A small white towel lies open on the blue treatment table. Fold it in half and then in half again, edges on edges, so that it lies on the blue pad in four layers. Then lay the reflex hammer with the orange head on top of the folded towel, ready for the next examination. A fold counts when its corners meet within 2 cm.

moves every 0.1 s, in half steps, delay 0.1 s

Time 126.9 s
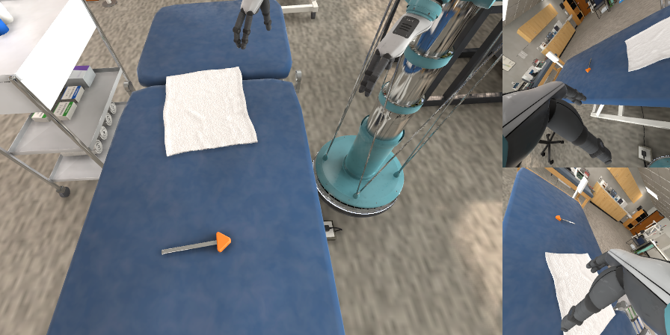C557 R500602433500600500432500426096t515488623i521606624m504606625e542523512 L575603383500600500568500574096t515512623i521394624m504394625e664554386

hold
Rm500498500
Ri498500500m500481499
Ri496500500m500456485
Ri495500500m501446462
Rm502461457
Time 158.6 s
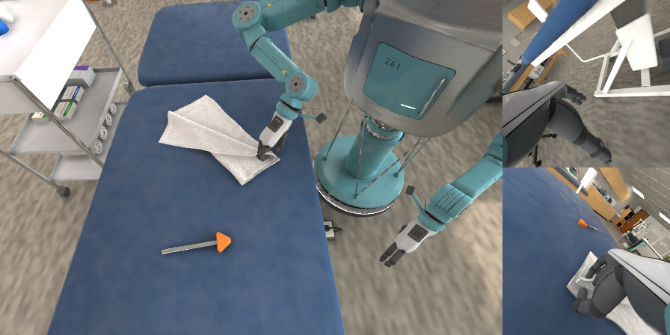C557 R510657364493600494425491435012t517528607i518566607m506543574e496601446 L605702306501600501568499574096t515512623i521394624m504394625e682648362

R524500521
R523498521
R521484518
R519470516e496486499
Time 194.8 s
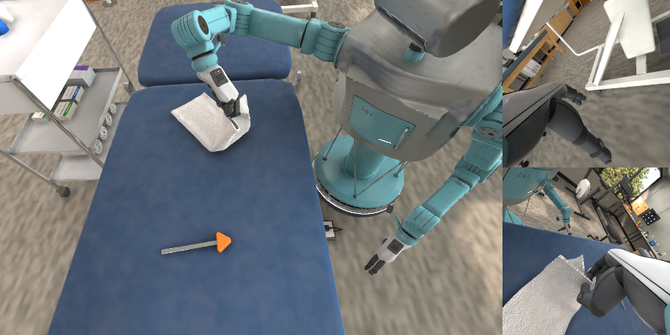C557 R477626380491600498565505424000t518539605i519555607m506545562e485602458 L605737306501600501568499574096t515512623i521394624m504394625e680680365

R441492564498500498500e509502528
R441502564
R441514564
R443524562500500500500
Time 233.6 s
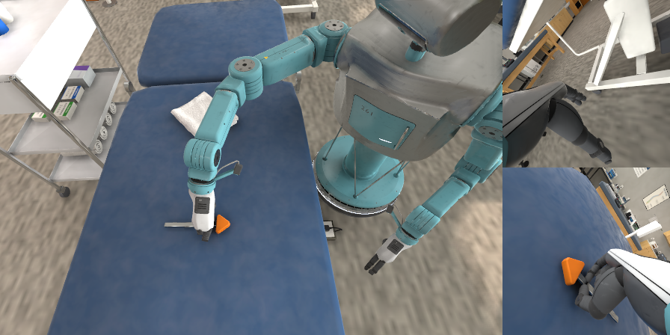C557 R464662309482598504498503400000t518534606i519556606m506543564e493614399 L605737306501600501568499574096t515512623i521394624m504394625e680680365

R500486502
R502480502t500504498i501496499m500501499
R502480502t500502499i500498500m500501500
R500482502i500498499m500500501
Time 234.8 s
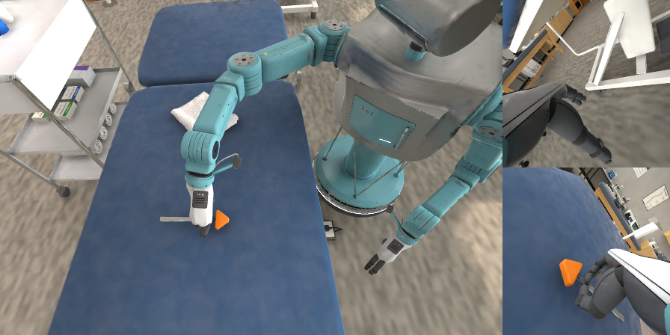C557 R465656310482598504499504400001t517535606i519557607m506545563e492611400 L605737306501600501568499574096t515512623i521394624m504394625e680680365

R499492514
R498484530500504500500
R498480544500514500500
R495478560500522500500
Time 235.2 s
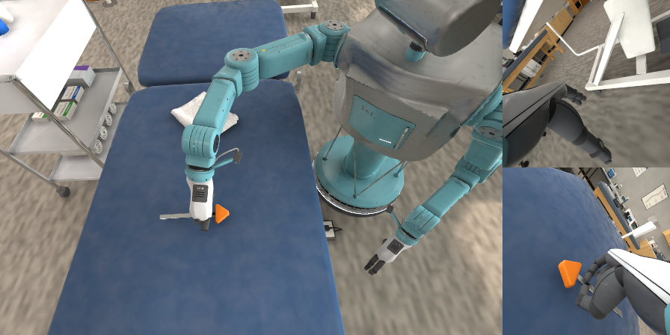C557 R464654314482598504496504400001t517535606i520556607m506545563e490610404 L605737306501600501568499574096t515512623i521394624m504394625e680680365

R494476574500526500500
R494478584500526498500e476476583
R494480586502524498500
R494484586502522498500
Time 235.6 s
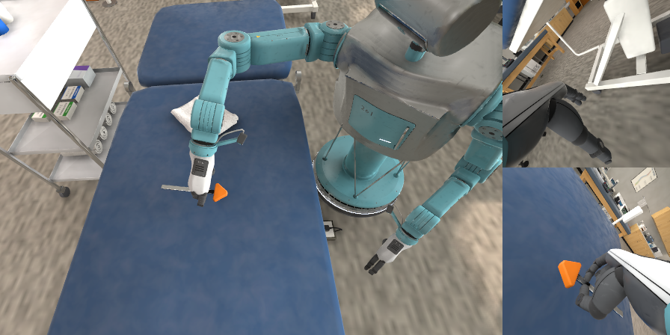C557 R463649330483598507478503403001t517535606i520556607m506545563e484606420 L605737306500600501568499574096t515512623i521394624m504394625e680680365

R494488586502522500500
R493488588500522500500
R493490588500520498500
R491492588500520498500
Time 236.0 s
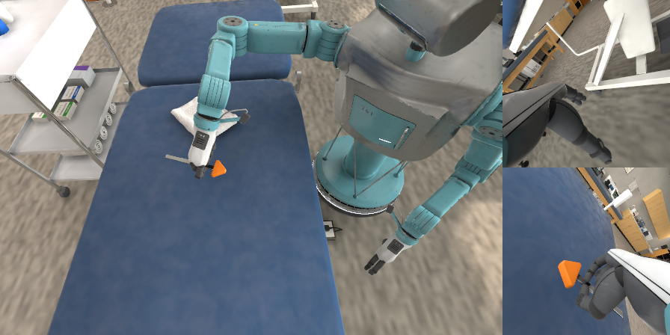C557 R462646346484598510464503407001t517535606i520556607m506545563e482604437 L605737306501600501568499574096t515512623i521394624m504394625e680680365

R492494586502520498500
R494496586502520500500
R494498586502522500500
R493498588500522498500
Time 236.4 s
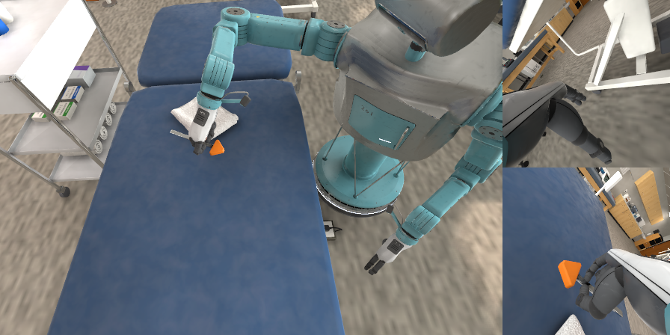C557 R460645367486598512449503414001t517535606i520556607m506545563e483605453 L605737306501600501568499574096t515512623i521394624m504394625e680680365

R493500588500522498500
R493502588502522500500
R494504586502524500500
R495508580500524498500
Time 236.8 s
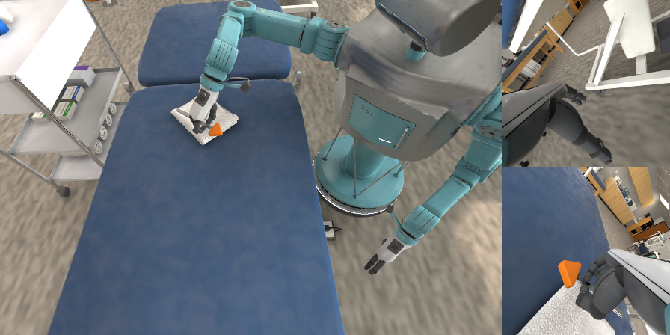C557 R459645386488598514436504423001t517535606i520556607m506545563e488608468 L605737306501600501568499574096t515512623i521394624m504394625e680680365

R495510570500522498500
R495510556502516500500
R496508540502508500500
R497504524t502506498
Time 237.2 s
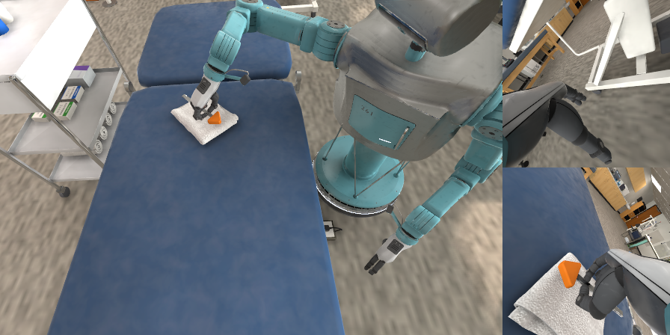C557 R458647400491598516426504433001t517535606i520556607m506545563e493610479 L605737306501600501568499574096t515512623i521394624m504394625e680680365

hold
hold
R500500500
hold
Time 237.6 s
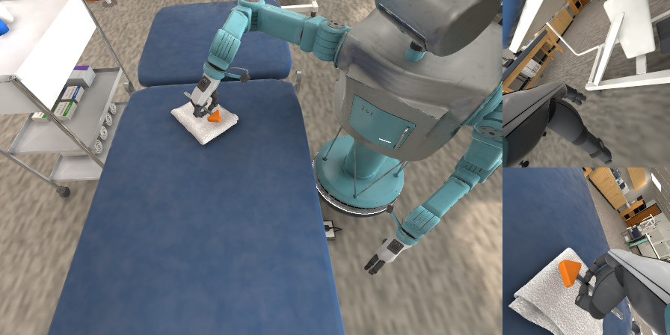C557 R458648402491598516426504433001t518535606i520556607m506545563e495610481 L605737306501600501568499574096t515512623i521394624m504394625e680680365

R500502500500502500500
R500512500
R500524502
R499530504
R497528504498500500500
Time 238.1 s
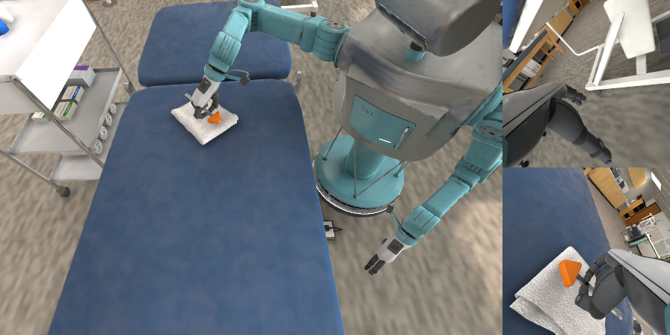C557 R458650402491598517425504434001t518535606i520556607m506545563e495611481 L605737306501600501568499574096t515512623i521394624m504394625e680680365

R498522502
R500516502
R500510500
R500506500
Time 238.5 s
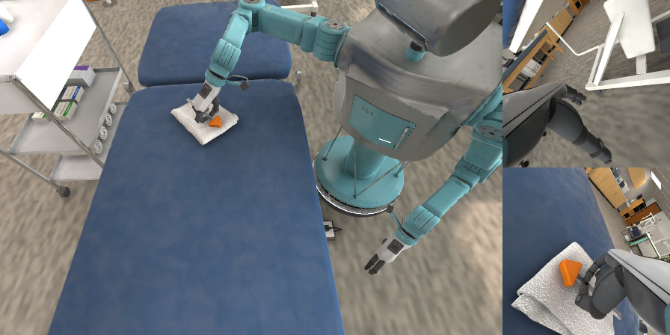C557 R457655402491598516425504434001t518535606i520556607m506545563e496612482 L605737306501600501568499574096t515512623i521394624m504394625e680680365

hold
hold
hold
Rt501503499i500496498
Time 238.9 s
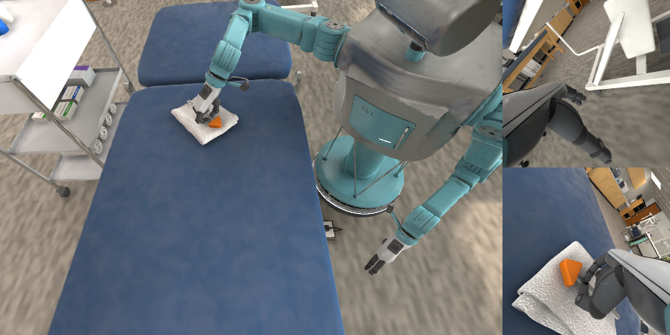C557 R457656402491598516425504434001t518535606i520556607m506545563e496612482 L605737306501600501568499574096t515512623i521394624m504394625e680680365

R500500500502500500500t499500500i500499500
Rt500499500i500501500
Rt500498500i500502500
Rt500497500i500502499
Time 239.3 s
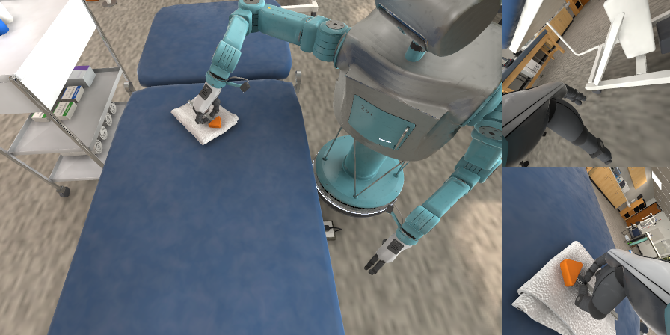C557 R457656402491598517425504434003t518533607i520558608m506545563e496612482 L605737306501600501568499574096t515512623i521394624m504394625e680680365

R500498500t500497500i500502499
R500492498t500493501i499509500m500499504
R500484498t499493500i498511501m500498507
R500472500i498508500m500499508
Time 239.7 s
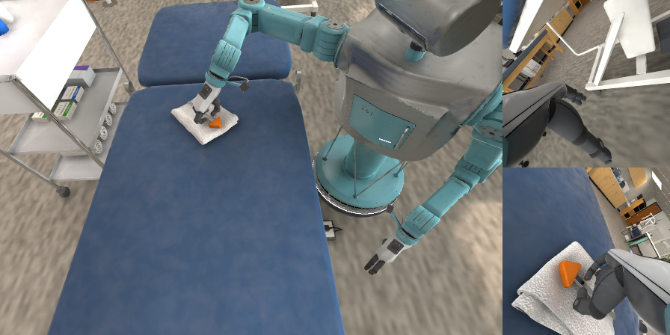C557 R457655402491598517425504434012t518527607i519564608m506544565e496612482 L605737306501600501568499574096t515512623i521394624m504394625e680680365

R502458500m500500506
R504444499i499501500m500501504
R506430499
R515416499m500500502
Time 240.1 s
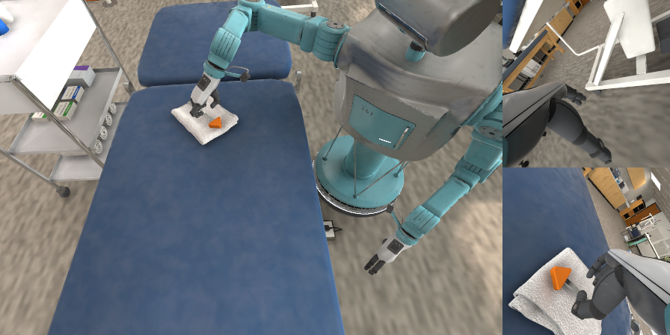C557 R458645402491598516425504434018t517524607i517570608m506543573e495610481 L605737306501600501568499574096t515512623i521394624m504394625e680680365

R523410496
R531418496e489474482 Le500500498
R534430494
R533446496
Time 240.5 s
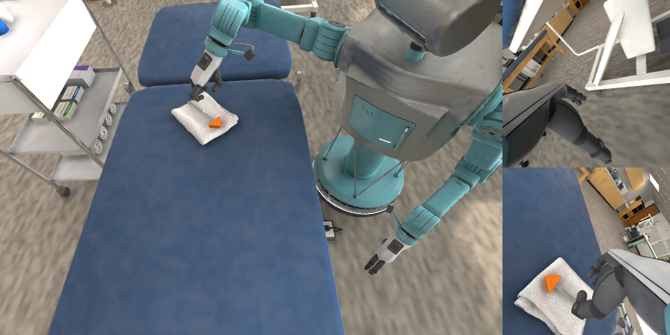C557 R463628402491598516425504434018t517524607i517570608m506543574e493607478 L605737306501600501568499574096t515512623i521394624m504394625e680680365

R529464495
R517482497
hold
R500500500
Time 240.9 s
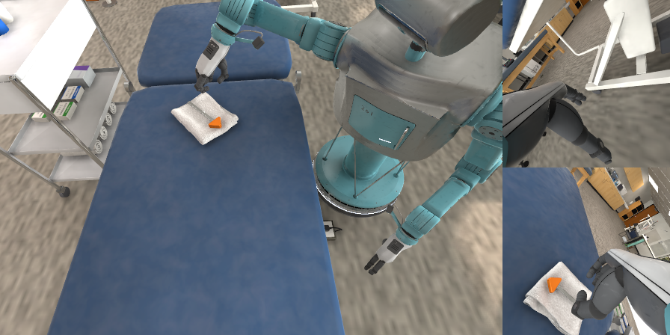C557 R468621401491598516425504434018t517524607i517570608m506543574e492603475 L605737306501600501568499574096t515512623i521394624m504394625e680680365

hold
hold
hold
hold
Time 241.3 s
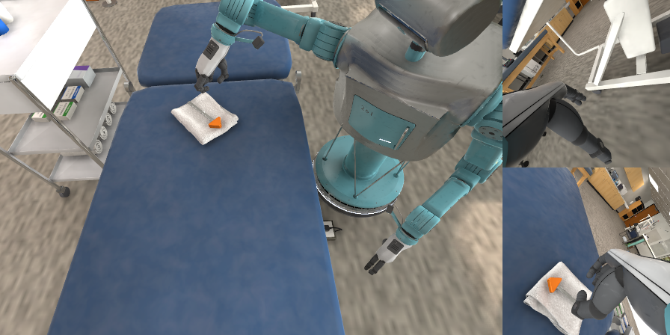C557 R468621401491598516425504434018t517524607i517570608m506543574e492603475 L605737306501600501568499574096t515512623i521394624m504394625e680680365

hold
hold
hold
hold
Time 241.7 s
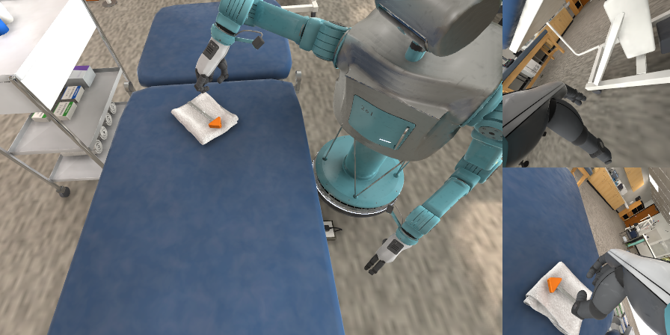C557 R468621401491598517425504434018t517524607i517570608m506543574e492603475 L605737306501600501568499574096t515512623i521394624m504394625e680680365

done
